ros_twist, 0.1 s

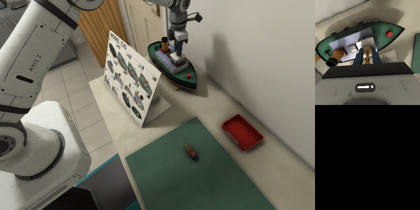R 740 101 187, 0 1 -100, -35 -94 -1, 25. Base. Camera 307 -386 675, 28 50 -82, 79 -60 -10

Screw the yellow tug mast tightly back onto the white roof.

twist: {linear: {x: -0.002, y: 0.001, z: -0.008}, angular: {x: 0.00, y: 0.00, z: 0.00}}
gripper: {position: 0.017}
cmd_vel: {linear: {x: 0.000, y: 0.000}, angular: {z: 0.00}}
